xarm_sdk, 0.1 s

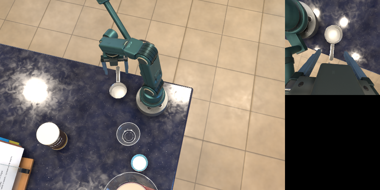R 86 -169 119, 7 13 -99, 88 -47 0, 80. Camera 250 354 1237, -17 -31 -94, -86 51 -1
arm.set_servo_cartesian([85.6, -168.9, 119.2, -179.9, -8.1, 61.9])
arm.set_gripper_position(847)

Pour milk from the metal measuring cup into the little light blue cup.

arm.set_servo_cartesian([84.4, -169.3, 126.1, -179.6, -8.2, 61.8])
arm.set_gripper_position(850)
